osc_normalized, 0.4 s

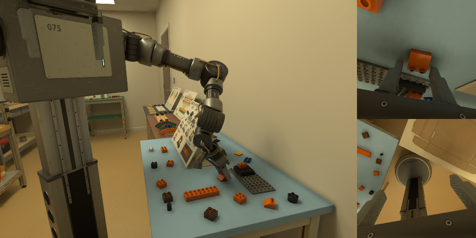R 363 -133 487, 0 0 -100, 0 -100 0, 110. L 467 366 24, 24 41 -88, -87 50 0, 46. Camera 768 -316 439, -60 77 -23, 79 61 -3

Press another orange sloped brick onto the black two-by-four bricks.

[0.000, 0.000, 0.000, 0.000, 0.000, 0.000, -1.00, -0.016, -0.026, -0.006, -0.345, 0.204, -0.005, 0.17]
